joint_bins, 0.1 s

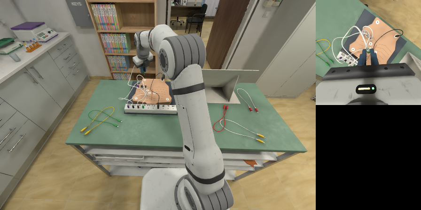R joints -21 34 74 -1 54 -15, 704 244 246, 29 10 -95, 58 -81 9, 11. Torso joints 541. Base. Head 0 48. Camera 3 150 690, 67 0 -74, 0 -100 0

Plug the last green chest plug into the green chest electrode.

128 129 134 124 116 144 1 128 128 128 128 128 128
